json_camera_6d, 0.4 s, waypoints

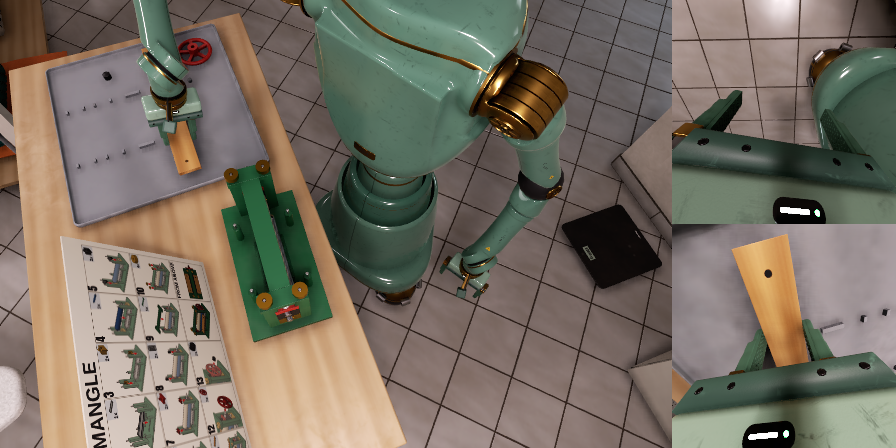R -357 -200 1046, -15 47 87, -91 27 -30, 50. L 377 176 1398, -1 43 90, -77 -58 27, 110. Base. Camera 1765, 1 -42 -91
{"right": {"position": [-0.357, -0.200, 1.046], "rotation": [0.377, 0.841, -0.388, -0.914, 0.269, -0.303], "gripper": 0.050}, "left": {"position": [0.377, 0.176, 1.398], "rotation": [-0.637, 0.695, -0.333, -0.771, -0.579, 0.266], "gripper": 0.110}, "base": [0.000, 0.000, 0.000]}

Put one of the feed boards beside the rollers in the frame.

{"right": {"position": [-0.346, -0.239, 0.972], "rotation": [0.377, 0.841, -0.387, -0.914, 0.270, -0.302], "gripper": 0.043}, "left": {"position": [0.377, 0.176, 1.398], "rotation": [-0.637, 0.696, -0.333, -0.771, -0.578, 0.266], "gripper": 0.110}, "base": [0.000, 0.000, 0.000]}
